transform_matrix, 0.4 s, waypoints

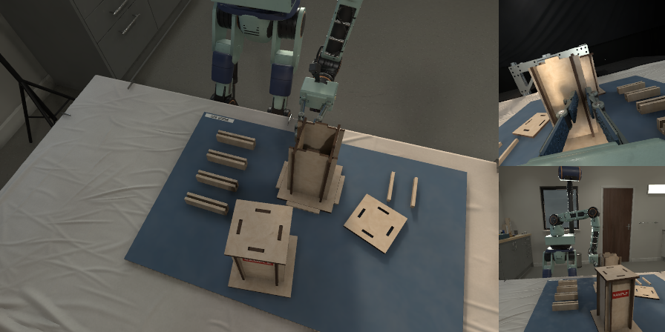R 473 323 136, 100 2 0, 2 -100 1, 20. Base. Camera 1000 425 838, -47 -25 -85, -35 93 -8
matrix: -0.003 0.021 1.000 0.473 0.006 -1.000 0.021 0.323 1.000 0.006 0.003 0.136; gripper: 0.020
base: 0.000 0.000 0.000

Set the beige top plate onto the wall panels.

matrix: -0.003 0.022 1.000 0.437 0.005 -1.000 0.022 0.323 1.000 0.006 0.003 0.144
